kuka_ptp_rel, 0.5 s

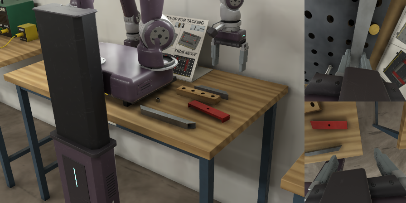R joints 41 -1 19 131 0 31 -41, 245 -349 1118, -1 0 -100, 0 -100 0, 94. L joints 10 32 37 92 -1 19 80, 422 256 947, 0 1 -100, 100 -1 0, 25. Torso joints 834. Base. Camera -872 -970 1603, 68 59 -44, 64 -77 -5

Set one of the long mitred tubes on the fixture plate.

L: PTP_REL {A1 0.86, A2 3.22, A3 0.37, A4 -2.33, A5 0.13, A6 -1.21, A7 -0.96}
L: GRIP(0.0)
